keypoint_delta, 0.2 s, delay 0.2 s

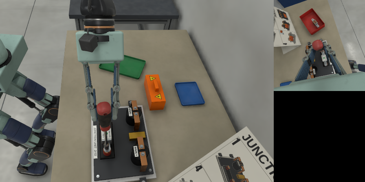R -40 420 279, 8 84 -54, -99 0 -14, 33. Camera 674, 7 77 63, 100 -9 0

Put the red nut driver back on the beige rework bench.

R500484501469499495532499504
